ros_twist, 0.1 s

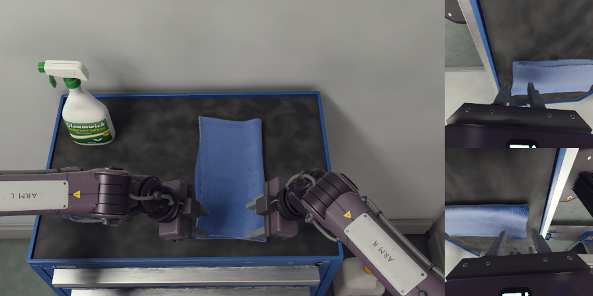R 435 -245 69, 12 52 -84, -99 2 -13, 54. L 432 -140 66, 11 -50 -86, 99 -2 14, 37. Camera -12 -188 1048, 54 0 -84, -1 -100 -1

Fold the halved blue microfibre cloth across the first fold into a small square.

right_twist: {linear: {x: -0.005, y: 0.006, z: -0.005}, angular: {x: -0.07, y: -0.03, z: 0.02}}
right_gripper: {position: 0.037}
left_twist: {linear: {x: -0.001, y: -0.006, z: -0.011}, angular: {x: 0.00, y: 0.00, z: 0.00}}
left_gripper: {position: 0.037}
